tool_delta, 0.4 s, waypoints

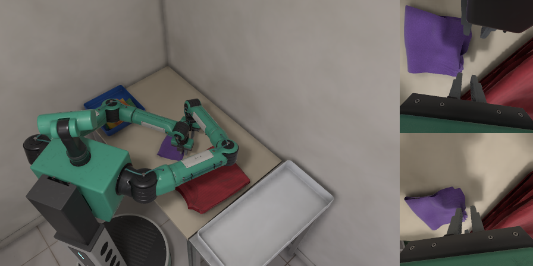R -61 1472 1108, -10 94 -31, 95 0 -31, 18. L -90 1475 1017, 2 100 7, 95 0 -31, 18. Base. Camera 1543, 0 79 61, 100 0 0

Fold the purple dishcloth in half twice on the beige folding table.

R499500496 L501499496500500500500 B500500500
